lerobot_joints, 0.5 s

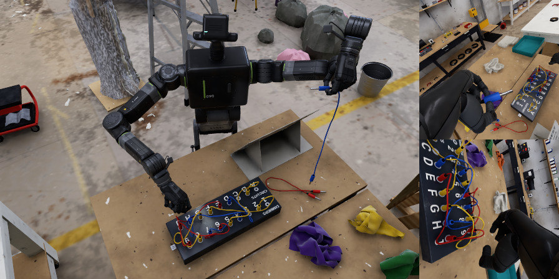R joints 70 49 -68 92 73 -53 -32, 581 -216 219, 38 -19 -91, 43 90 0, 17, tips 17 25 106, 17 69 108, 7 44 74, -10 40 66, -21 39 59. L joints 121 61 -56 83 101 -110 35, 376 347 629, -3 -34 -94, -100 8 0, 2, tips 17 -34 106, 18 -58 108, 7 -45 62, -10 -43 56, -22 -42 51. Torso joints 381. Base. Camera 1167 -92 1365, -64 2 -77, 7 100 -3
{"right_j1.pos": 70.4, "right_j2.pos": 49.0, "right_j3.pos": -68.5, "right_j4.pos": 91.8, "right_j5.pos": 73.3, "right_j6.pos": -53.3, "right_j7.pos": -32.0, "right_grip.pos": 17, "right_thumb_x.pos": 16.8, "right_thumb_y.pos": 24.6, "right_thumb_z.pos": 106.2, "right_index_x.pos": 17.0, "right_index_y.pos": 68.9, "right_index_z.pos": 107.8, "right_middle_x.pos": 6.5, "right_middle_y.pos": 43.6, "right_middle_z.pos": 73.8, "right_ring_x.pos": -9.6, "right_ring_y.pos": 40.4, "right_ring_z.pos": 66.0, "right_little_x.pos": -21.3, "right_little_y.pos": 39.3, "right_little_z.pos": 59.3, "left_j1.pos": 120.9, "left_j2.pos": 61.2, "left_j3.pos": -55.9, "left_j4.pos": 82.6, "left_j5.pos": 101.5, "left_j6.pos": -110.1, "left_j7.pos": 34.7, "left_grip.pos": 3, "left_thumb_x.pos": 17.1, "left_thumb_y.pos": -33.8, "left_thumb_z.pos": 105.8, "left_index_x.pos": 18.3, "left_index_y.pos": -57.8, "left_index_z.pos": 108.0, "left_middle_x.pos": 6.7, "left_middle_y.pos": -44.7, "left_middle_z.pos": 62.4, "left_ring_x.pos": -10.1, "left_ring_y.pos": -42.6, "left_ring_z.pos": 55.9, "left_little_x.pos": -21.9, "left_little_y.pos": -41.5, "left_little_z.pos": 51.1, "t1.pos": 380.9, "forward.pos": 0.0, "left.pos": 0.0, "turn_left.pos": 0.0}

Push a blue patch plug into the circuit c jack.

{"right_j1.pos": 70.4, "right_j2.pos": 49.0, "right_j3.pos": -68.5, "right_j4.pos": 91.8, "right_j5.pos": 73.3, "right_j6.pos": -53.3, "right_j7.pos": -32.0, "right_grip.pos": 18, "right_thumb_x.pos": 17.2, "right_thumb_y.pos": 23.9, "right_thumb_z.pos": 106.9, "right_index_x.pos": 17.5, "right_index_y.pos": 69.2, "right_index_z.pos": 107.9, "right_middle_x.pos": 6.5, "right_middle_y.pos": 43.7, "right_middle_z.pos": 73.4, "right_ring_x.pos": -9.6, "right_ring_y.pos": 40.4, "right_ring_z.pos": 66.0, "right_little_x.pos": -21.5, "right_little_y.pos": 39.4, "right_little_z.pos": 59.4, "left_j1.pos": 120.8, "left_j2.pos": 61.1, "left_j3.pos": -56.0, "left_j4.pos": 82.7, "left_j5.pos": 101.4, "left_j6.pos": -110.0, "left_j7.pos": 35.0, "left_grip.pos": 0, "left_thumb_x.pos": 19.1, "left_thumb_y.pos": -49.8, "left_thumb_z.pos": 96.8, "left_index_x.pos": 22.3, "left_index_y.pos": -40.9, "left_index_z.pos": 96.9, "left_middle_x.pos": 6.7, "left_middle_y.pos": -44.6, "left_middle_z.pos": 62.9, "left_ring_x.pos": -10.2, "left_ring_y.pos": -42.8, "left_ring_z.pos": 55.5, "left_little_x.pos": -21.5, "left_little_y.pos": -41.6, "left_little_z.pos": 51.3, "t1.pos": 381.0, "forward.pos": 0.0, "left.pos": 0.0, "turn_left.pos": 0.0}
